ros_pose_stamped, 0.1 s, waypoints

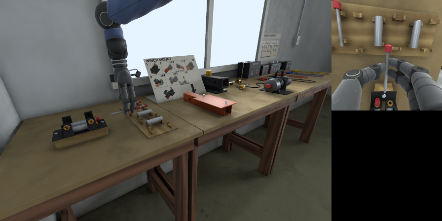R 823 111 79, -10 -2 -100, -98 -20 10, 2, tips 0 -13 176, 15 12 178, -15 11 178. Camera 177 155 311, 88 -30 -37, -34 -94 -5
pose: {position: {x: 0.8231, y: 0.1109, z: 0.0789}, orientation: {x: 0.773, y: -0.632, z: -0.032, w: 0.036}}
gripper: {position: 0.0016}
thumb: {thumb_x: 0.0000, thumb_y: -0.0125, thumb_z: 0.1756}
index: {index_x: 0.0152, index_y: 0.0117, index_z: 0.1775}
middle: {middle_x: -0.0152, middle_y: 0.0114, middle_z: 0.1779}

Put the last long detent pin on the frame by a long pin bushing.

pose: {position: {x: 0.7983, y: 0.1305, z: 0.0739}, orientation: {x: 0.774, y: -0.632, z: -0.033, w: 0.040}}
gripper: {position: 0.0000}
thumb: {thumb_x: 0.0000, thumb_y: 0.0062, thumb_z: 0.1655}
index: {index_x: 0.0152, index_y: -0.0045, index_z: 0.1703}
middle: {middle_x: -0.0152, middle_y: -0.0059, middle_z: 0.1709}
